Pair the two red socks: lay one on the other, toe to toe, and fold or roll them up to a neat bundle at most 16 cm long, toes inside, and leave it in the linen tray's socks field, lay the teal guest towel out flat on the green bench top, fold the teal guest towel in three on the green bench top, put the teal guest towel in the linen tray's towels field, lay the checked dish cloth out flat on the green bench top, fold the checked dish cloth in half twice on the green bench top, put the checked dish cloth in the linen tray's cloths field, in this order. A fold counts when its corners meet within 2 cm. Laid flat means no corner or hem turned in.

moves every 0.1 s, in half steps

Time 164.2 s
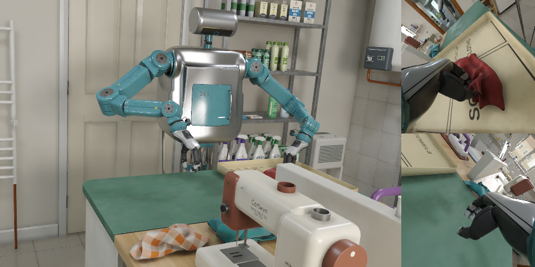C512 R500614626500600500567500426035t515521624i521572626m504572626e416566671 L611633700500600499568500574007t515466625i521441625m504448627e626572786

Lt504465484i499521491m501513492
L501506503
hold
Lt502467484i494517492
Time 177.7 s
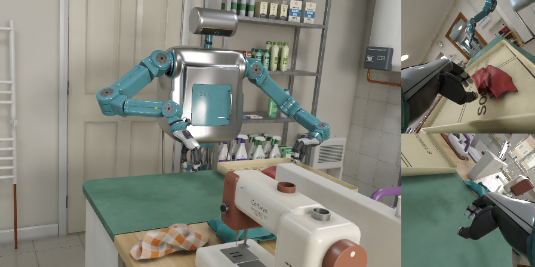C512 R500614626500600500567500426035t515522624i521572626m504572626e416566671 L618623705466587464559550563025t515473624i521433625m504433625e621574796

L491522505500502500500
L492520503
L489518499
L488516497
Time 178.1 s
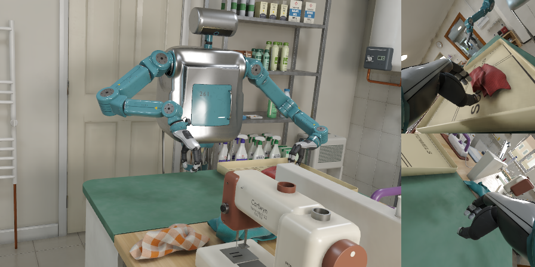C512 R500614626500600500567500426035t515522624i521572626m504572626e416566671 L616627705466587464560550563040t515480624i521426625m504426625e620576795

L487512496
L487510494
L488508492
L490508488
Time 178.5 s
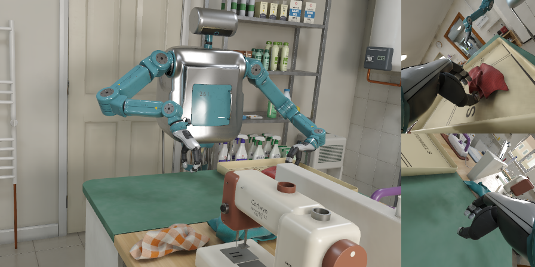C512 R500614626500600500567500426035t515521624i521572626m504572626e416566671 L613630704466587464560550563040t515480624i521426625m504425625e619578795

L490506488
L490502488
L490500488
L490502488
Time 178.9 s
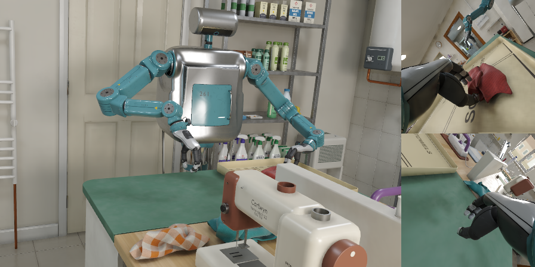C512 R500614626500600500567500426035t515522624i521572626m504572626e416566671 L611630702466587464560550563040t515480624i521426625m504425625e618579793

L489502490
L491500491
L494498495
hold
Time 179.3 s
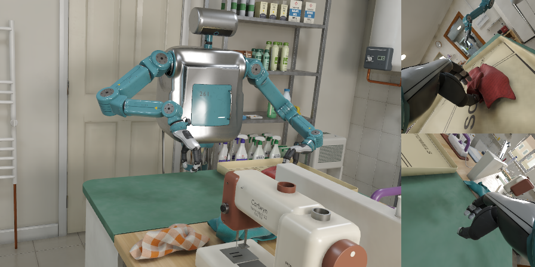C512 R500614626500600500567500426035t515521624i521572626m504572626e416566671 L609631700466587464560550563040t515481624i521426625m504425625e618579792

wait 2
Lt500497500i500501500m500502500
Lt500495500i500504500m500505500
Lt500495500m500505500
Lt500495500i500504500m500505500
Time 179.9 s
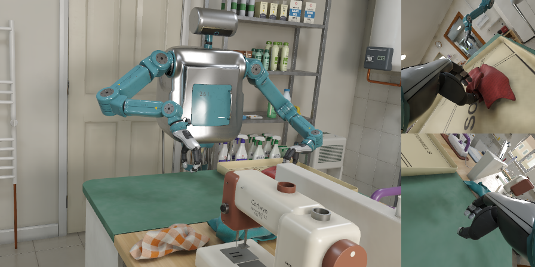C512 R500614626500600500567500426035t515521624i521572626m504572626e416566671 L609630700466587464560550563033t515477624i521429625m504429625e618579792

Lt500496500i500504500m500505500
Lt500496500i500504500m500505500
Lt500496500i500504500m500505500
Lt500496500i500504500m500505500
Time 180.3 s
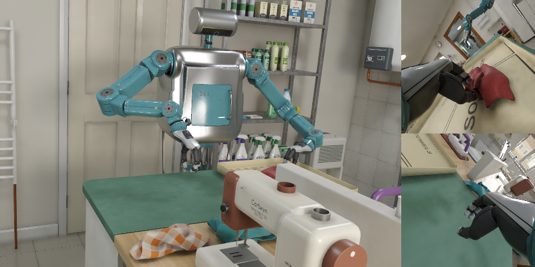C512 R500614626500600500567500426035t515522624i521572626m504572626e416566671 L609630700466587464560550563022t515472624i521434625m504436625e618579792

Lt500496500i500504500m500505500
Lt500496500i500504500m500505500
Lt500496500i500504500m500505500
Lt500496500i500504500m500505500
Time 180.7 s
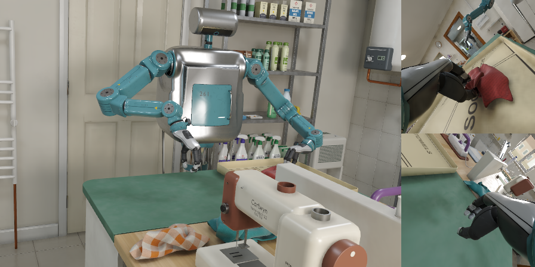C512 R500614626500600500567500426035t515521624i521572626m504572626e416566671 L609630700466587464560550563012t515467624i521439625m504442626e618579792

Lt500495500i500504500m500506500
Lt500495500i500504500m500506500
Lt500495500i500505500m500506500
Lt500495500i500505500m500506500
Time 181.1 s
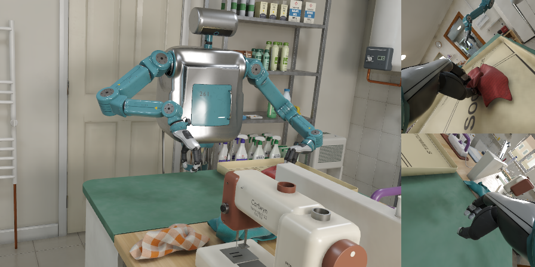C512 R500614626500600500567500426035t515521624i521572626m504572626e416566671 L609630700466587464560550563003t515463625i521443626m504448626e618579792

L500498500t500494500i500505500m500506499
L498486499t500493500i500506500
L499476497498500499500t500495499i500507499
L497472496t500496498i500508498
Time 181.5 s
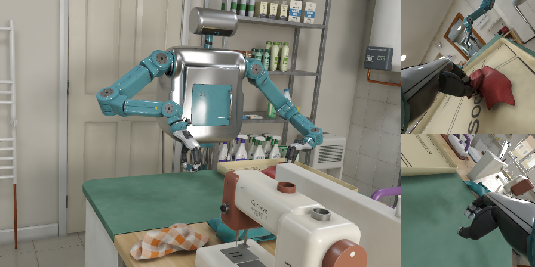C512 R500614626500600500567500426035t515522624i521572626m504572626e416566671 L609627699466587464560550563001t515464626i522446627m504450627e619578793

L496472494500500500500t500486496i499509497m500505498e505494504
L494474490504502497500t502473490i498515493m501509495
L491474487508502493500t504462483i497522489m501512493
L488474483509502491500t504462481i498523488m502513492
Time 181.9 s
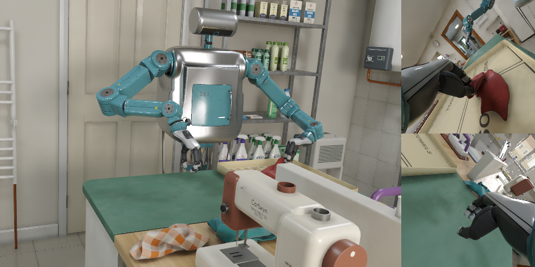C512 R500614626500600500567500426035t515521624i521572626m504572626e416566671 L607621697469589467562545564000t515462626i521447626m505450627e621576793

L485472481509502491500
L482470482508504493500
L483472485508504493500m502512493
L488484492
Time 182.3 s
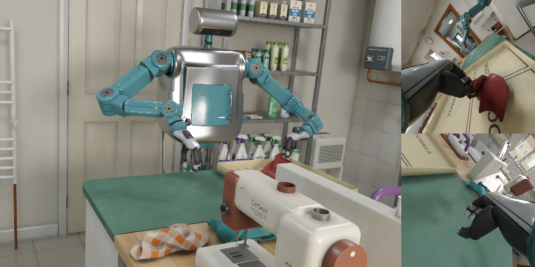C512 R500614626500600500567500426035t515522624i521572626m504572626e416566671 L604616694474593473566538565000t515461625i520447626m504451626e625572790

hold
hold
hold
hold
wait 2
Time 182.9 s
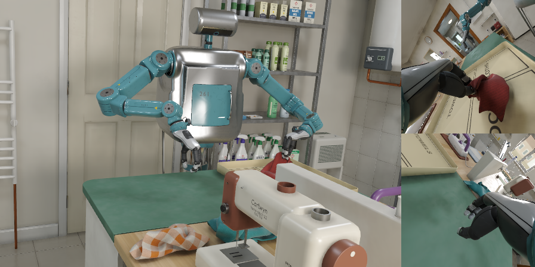C512 R500614626500600500567500426035t515522624i521572626m504572626e416566671 L603616694473593473566538565000t515461625i521447626m505451626e626571790

L489484490504500497500
L479470479504502495500
L474462476505502494500
L475460479505502494500
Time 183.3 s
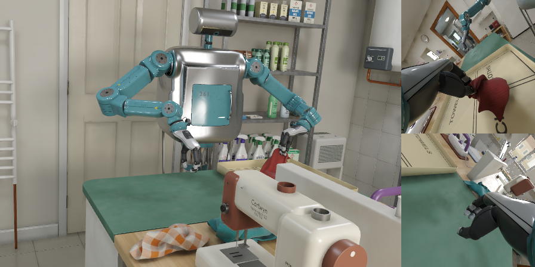C512 R500615626500600500567500426035t515522624i521572626m504572626e416566671 L599610690477594477568533565000t515461625i521447626m505451626e627570786

L476458481505502494500
L477460484506502496500
L479460483506502496500
L479458483504502495500
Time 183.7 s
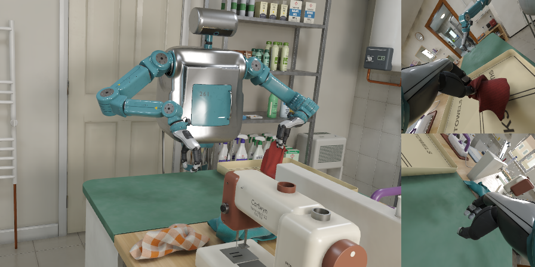C512 R500614626500600500567500426035t515522624i521572626m504572626e416566671 L595601687480596481570527566000t515461625i521447626m505451626e630568781

L481458484504502495500
L482456487504502497500
L482454487502504496500
L485454486
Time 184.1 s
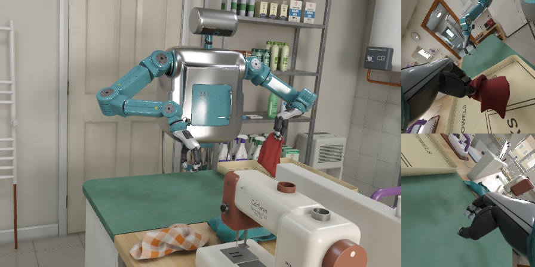C512 R500614626500600500567500426035t515521624i521572626m504572626e416566671 L591591684483597484573524565000t515461625i521447626m505451626e631566774

L486454487503502499500
L487454489503502499500
L487452489504502497500
L489454490504502497500
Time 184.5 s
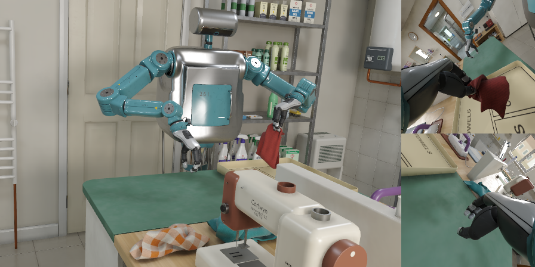C512 R500614626500600500567500426035t515521624i521572626m504572626e416566671 L588581682484598486574521564000t515461625i521447626m505451626e632564767

L495470493
hold
L500498500
hold
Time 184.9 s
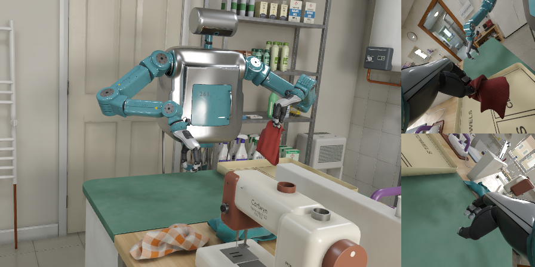C512 R500614626500600500567500426035t515522624i521572626m504572626e416566671 L588579681484598487574521564000t515461625i521447626m505451626e633562765

hold
B500498500
B500491500
B500480500
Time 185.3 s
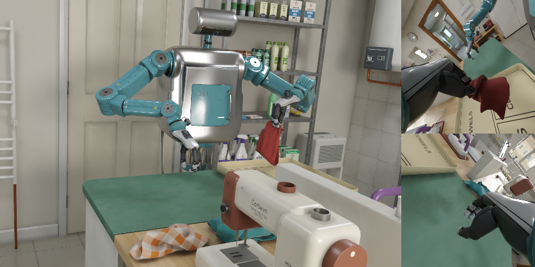C512 R498614625500600500567500426035t515522624i521572626m504572626e414566670 L586579680484598486574521564000t515461625i521447626m505451626e631562764

B500469500
B500459500
B500450499
B500444499
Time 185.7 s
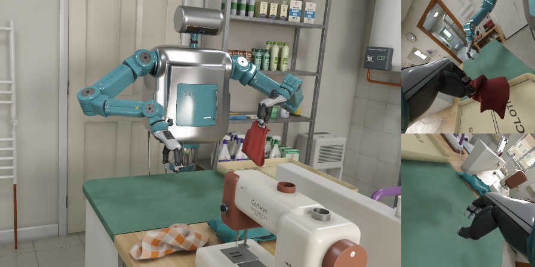C512 R480614617500600500567500426035t515522624i521572626m504572626e399566663 L568579672484598486574521564000t515461625i521447626m505451626e615563756

B500440500
B500437500
B500435500
B500436500
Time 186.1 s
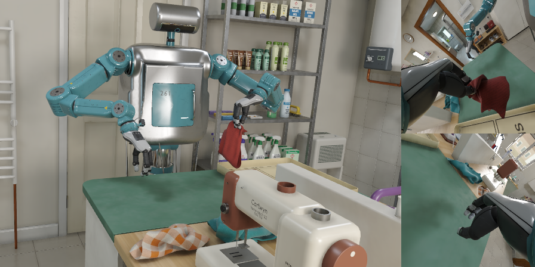C512 R454614604500600500567500426035t515521624i521572626m504572626e373566651 L542579659484598486574521564000t515461625i521447626m505451626e590563744

B500440499
B500445499
B500451500
B500458500
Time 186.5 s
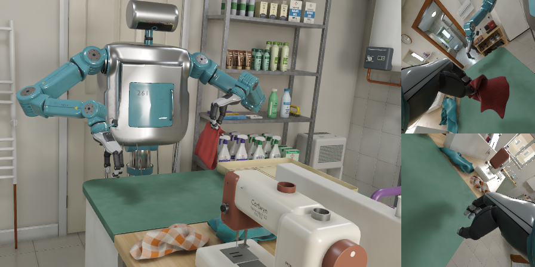C512 R432615594500600500567500426035t515522624i521572626m504572626e350566640 L520579649484598487574521564000t515461625i521447626m505451626e568562733

B500468500
B500479500
B500489500
hold
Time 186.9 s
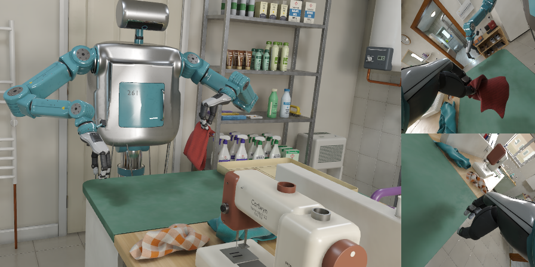C512 R425615591500600500567500426035t515521624i521572626m504572626e341566636 L512579646484598487574521564000t515461625i521447626m505451626e558562729

hold
hold
hold
hold
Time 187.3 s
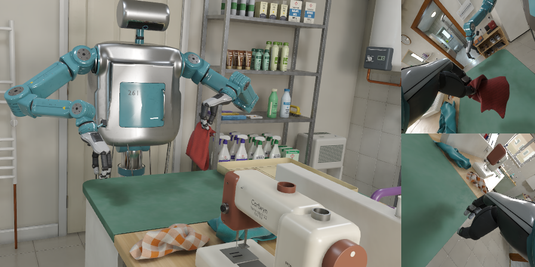C512 R425615591500600500567500426035t515522624i521572626m504572626e341566636 L513579646484598487574521564000t515461625i521447626m505451626e558562729

hold
hold
hold
hold
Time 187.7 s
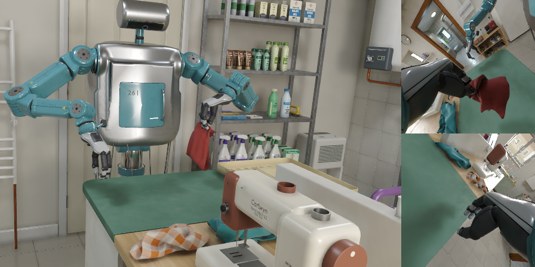C512 R425614591500600500567500426035t515521624i521572626m504572626e341566636 L513579646484598487574521564000t515461625i521447626m505451626e558562729

hold
hold
hold
L486506473
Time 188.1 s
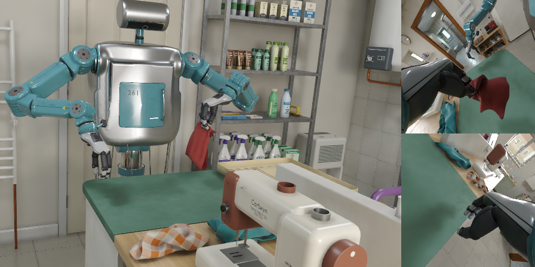C512 R425614591500600500567500426035t515522624i521572626m504572626e341566636 L513579645484598486574521564000t515461625i521447626m505451626e558562729

L473512447501500498500
L466514437
L471514441501500498500
L474516447
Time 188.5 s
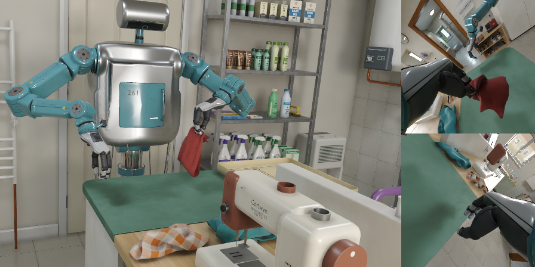C512 R425615591500600500567500425035t515522624i521572626m504572626e341566636 L507581634485598488575520564000t515461625i521447626m505451626e553565716

L477518451501500498500
L479518456
L482520460
L485522466499500497500
